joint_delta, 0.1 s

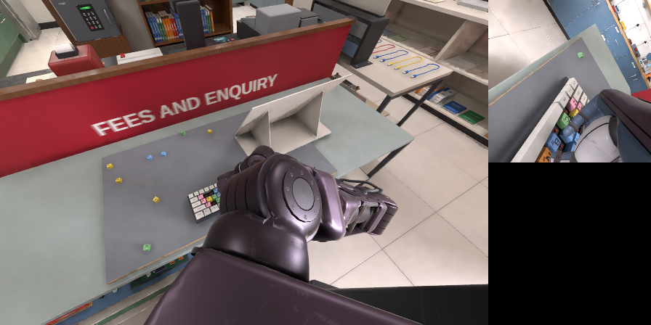R joints -54 22 42 137 67 -63 -62, 203 -314 67, 17 -20 -97, 73 69 -1, 14, tips 13 20 105, 13 55 106, 5 38 55, -9 35 49, -18 34 44. Torso joints 663. Base. Head -72 54. Camera 71 -72 624, 18 -55 -81, -95 -30 0

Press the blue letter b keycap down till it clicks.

R489506511526462474539502t499500500i500504500m500500504r500499503l500498503 B500500500
